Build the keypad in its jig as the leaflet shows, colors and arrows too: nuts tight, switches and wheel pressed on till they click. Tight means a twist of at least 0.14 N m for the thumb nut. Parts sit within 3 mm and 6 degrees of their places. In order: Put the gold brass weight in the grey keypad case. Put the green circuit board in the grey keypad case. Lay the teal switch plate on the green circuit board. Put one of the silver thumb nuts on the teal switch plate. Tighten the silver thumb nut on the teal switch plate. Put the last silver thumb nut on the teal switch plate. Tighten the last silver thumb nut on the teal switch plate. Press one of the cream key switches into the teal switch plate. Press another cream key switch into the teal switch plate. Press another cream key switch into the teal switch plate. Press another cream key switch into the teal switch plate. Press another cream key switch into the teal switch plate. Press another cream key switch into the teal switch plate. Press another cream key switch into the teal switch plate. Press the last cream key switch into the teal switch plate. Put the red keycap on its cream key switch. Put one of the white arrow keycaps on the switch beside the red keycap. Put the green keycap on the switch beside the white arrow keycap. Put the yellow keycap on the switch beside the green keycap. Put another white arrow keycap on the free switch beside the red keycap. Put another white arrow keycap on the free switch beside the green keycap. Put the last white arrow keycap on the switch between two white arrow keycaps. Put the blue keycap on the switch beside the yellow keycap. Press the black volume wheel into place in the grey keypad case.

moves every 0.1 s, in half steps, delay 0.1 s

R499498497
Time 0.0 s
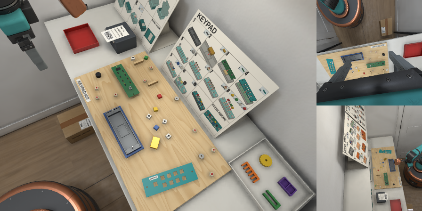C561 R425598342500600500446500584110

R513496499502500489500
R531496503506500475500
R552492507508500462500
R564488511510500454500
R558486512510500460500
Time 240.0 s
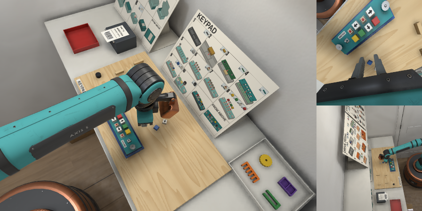C561 R502660324499600500500500600028

R608532529500558498500
R576538521502540498500
R541530511502522498500
hold
hold
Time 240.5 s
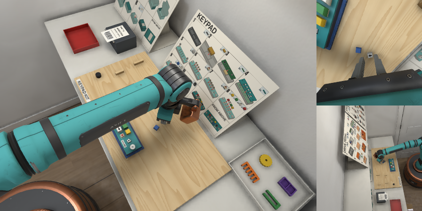C561 R517666328500600501527499596028

R502500499
hold
hold
R501512498
R501528498
R502540499
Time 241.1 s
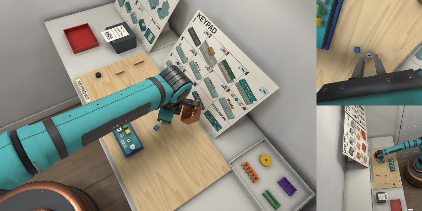C561 R518669328500600501527499596028

R502540501
R501528502
hold
hold
hold
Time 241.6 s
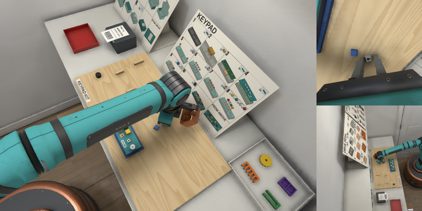C561 R518674329500600501527499596028

hold
R499498498500500500472
hold
hold
hold
R498496499
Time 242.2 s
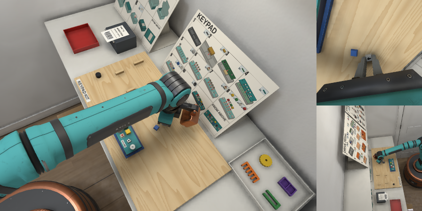C561 R518674329500600501527499596017

R498480499
R493462498500502500500
R480440495500512500500
R462428492500524500500
R436434488500534500500
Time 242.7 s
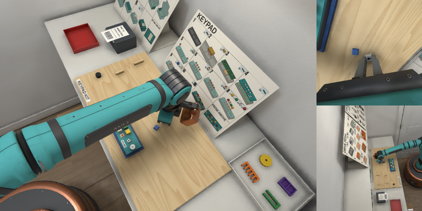C561 R516667328500600501532499595017

R413450487500542500500
R402470484500544500500
R399482484500546500500
R400492483501546502500
R404494484501546502500
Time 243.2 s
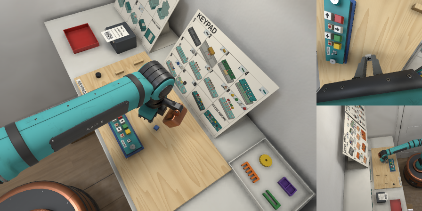C561 R501661326501600501555499584017

R403494483501548502500
R401494484498548501500
R395498482499546501500
R394506480499544501500
R406512483500534500500
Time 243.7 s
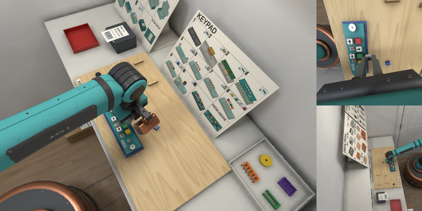C561 R482660323501600500578499562017

R428518486502524501500
R457516492
R477510495
R492502498500502500500
R497500498
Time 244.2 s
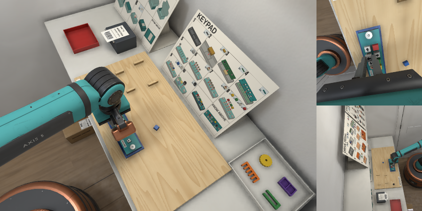C561 R471663321500600501586499551017

hold
hold
R501502498
R503508499
R503510499
R503510499
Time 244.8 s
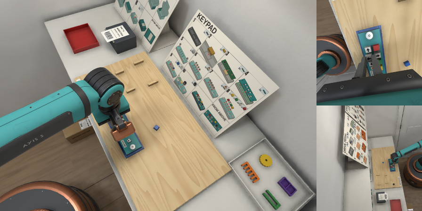C561 R471665321500600500586499551017

hold
hold
hold
R498500499500500500515
R498500499500500500505
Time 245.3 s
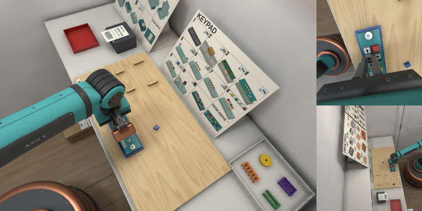C561 R471665321501600501586499551017

hold
hold
hold
hold
R499500497500500500478
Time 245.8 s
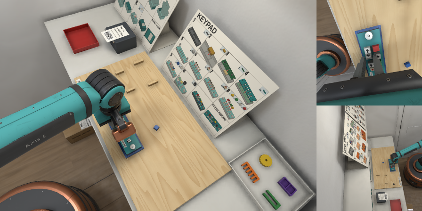C561 R471665321501600501586499551022

hold
hold
hold
R499496497
R500494496
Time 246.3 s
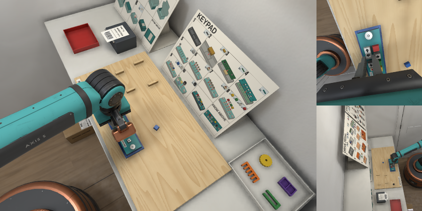C561 R471665321501600501586499551016

R500488496
R503482495
R502474497
R502472497
R499476497
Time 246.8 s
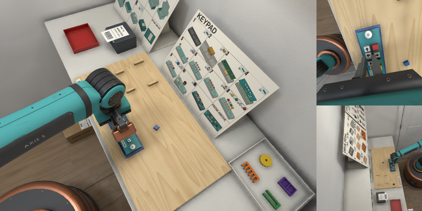C561 R472662321501600500586499551016

R499484497
hold
hold
hold
R510496506
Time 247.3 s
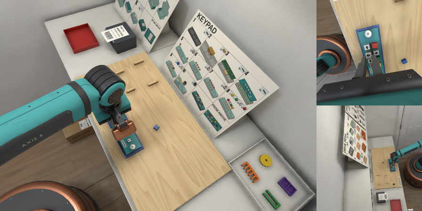C561 R472661321501600500586499551016

R526494515
R545494530
R562498540
R575500550
R578506552
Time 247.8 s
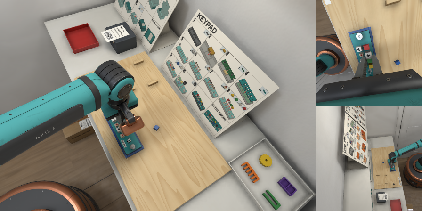C561 R482660327500600500586500551016

R566526545
R549546532
R529554518
R514550508
R505536503
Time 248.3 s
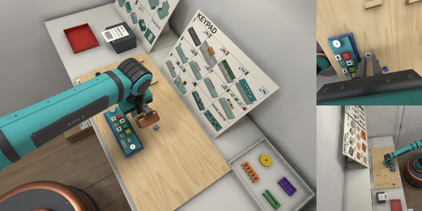C561 R490668333500600500586500551016

R500524500
hold
hold
hold
hold
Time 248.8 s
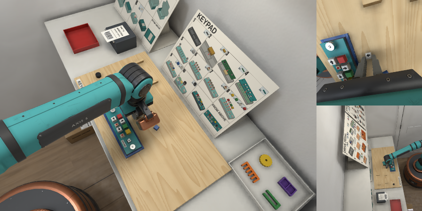C561 R490671333501600500586499551016

R500500496500500500508
R502502492
R503504490
R503504490
R502506492
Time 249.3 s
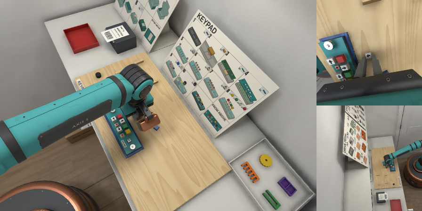C561 R490672332500600500586499551014

R502506492500500500497
R501508494
R501510494500500500497
hold
R502512497500500500497
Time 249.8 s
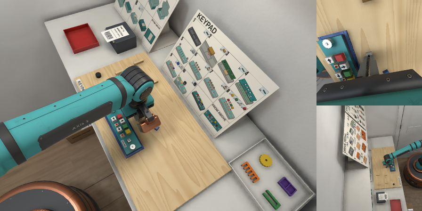C561 R491672331500600501586499551006

hold
R501512498
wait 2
R499502497
R499494497
R499486497
R498480496498500499528
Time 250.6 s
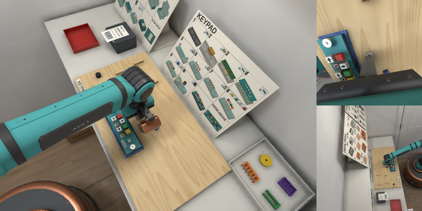C561 R491672331500600501586500551000

R495476501
R494478506
R496484511
R494490513
R497494510
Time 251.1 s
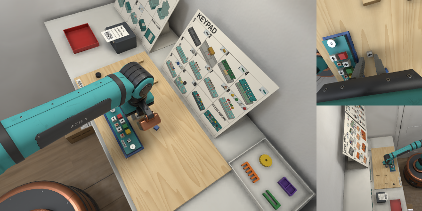C561 R490669333500600500586500551028

hold
hold
hold
R498508499
R500518500
R500526500
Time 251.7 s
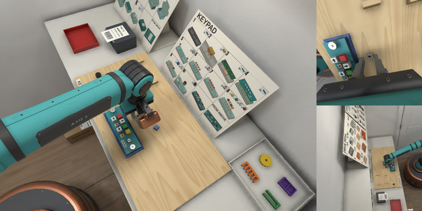C561 R490670333500600500586500551028

R500528500
R498520499
hold
hold
hold
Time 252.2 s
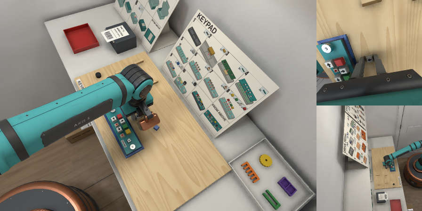C561 R490674334500600500586500551028

hold
R501498498500502500472
hold
hold
hold
R498494499
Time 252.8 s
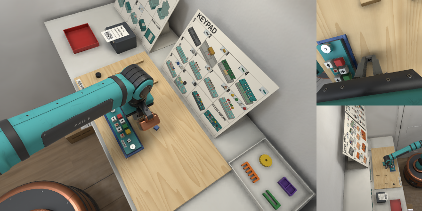C561 R490674334500600500586500551017

R498486499
R498468499
R495446497
R478432487
R450428470
R421440453
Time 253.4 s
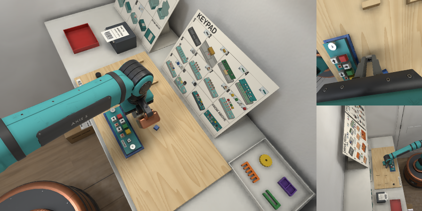C561 R489666333500600500586500551017

R402460442
R405486441
R425504451
R450512466
R473510479
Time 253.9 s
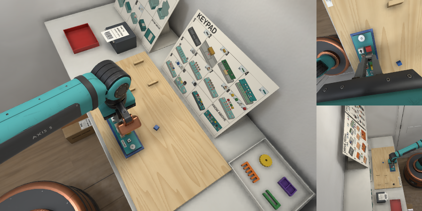C561 R472662323501600500586499551017

hold
hold
hold
hold
R501506498
R504512498
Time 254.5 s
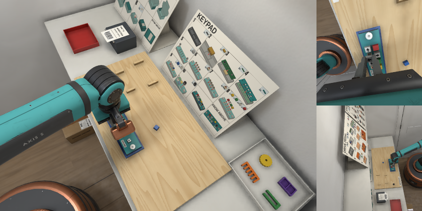C561 R471662322500600500586500551017

R504516498
R501514498
R501510498
hold
hold
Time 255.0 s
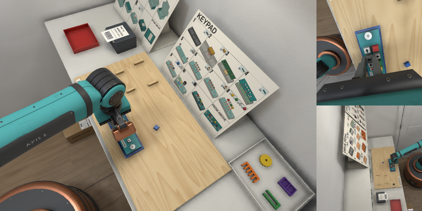C561 R471665322500600500586500551017

hold
hold
hold
R498500499
hold
hold
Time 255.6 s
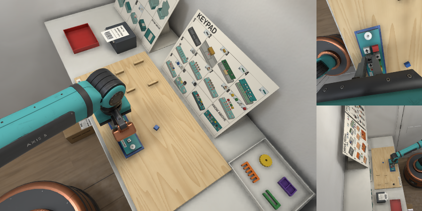C561 R471665322500600500586500551017

hold
R498500499500498500515
R498500499500498500505
hold
R498500499
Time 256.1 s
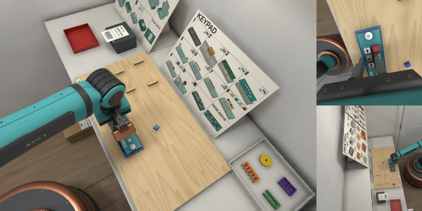C561 R471665322501600500586499551022

hold
hold
R498498499
R498492499
R498484499
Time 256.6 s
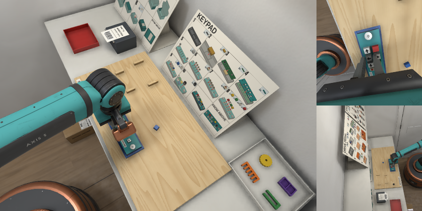C561 R471665322500600500586500551022

R498482499
hold
hold
hold
R500498500500500500478
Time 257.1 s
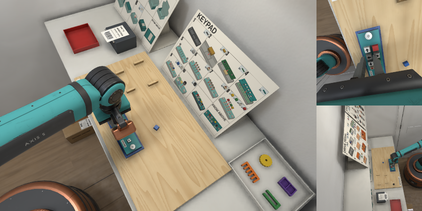C561 R471663322500600500586500551022

hold
hold
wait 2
R499500497
R499504497
R499510497
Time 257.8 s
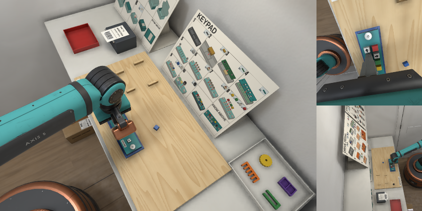C561 R471664322500600500586500551000

R499514497
R498512499
R498508499
hold
hold
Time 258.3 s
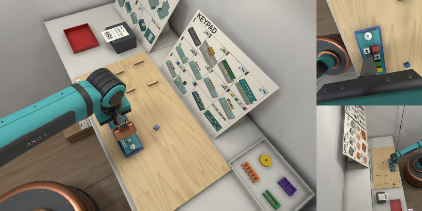C561 R471665322500600500586500551000

R498500499
R498496499
R498490499
R501482498
R522472499503496499500
R548468498503488499500
R580474499500480500500
R604482499500472500528
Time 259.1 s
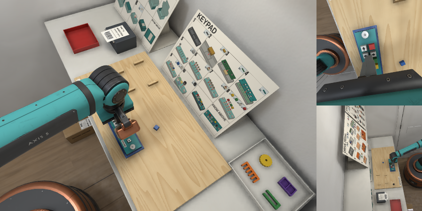C561 R477661322500600501583499555000

R620490501500466500500
R629496499500462500500
R629510498500462500500
R623524500500466497500
R595536498500474497500
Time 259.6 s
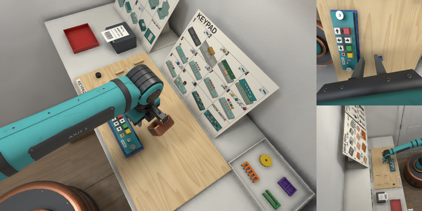C561 R501662322499600500568500573028

R564540498500482497500
R531530499
hold
hold
hold
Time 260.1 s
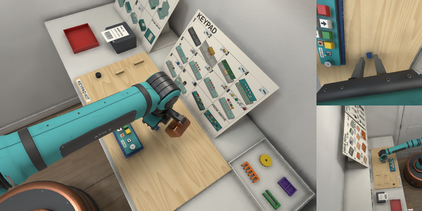C561 R509667322500600500562499578028

hold
R500512497
R502526496
R501536494
R499536496
R498526497
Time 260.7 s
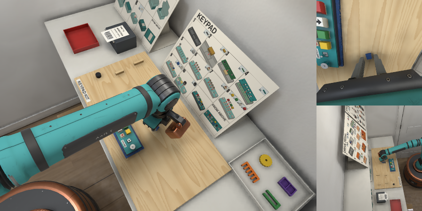C561 R509672322500600500562499578028

hold
hold
hold
hold
R499498498500500500472
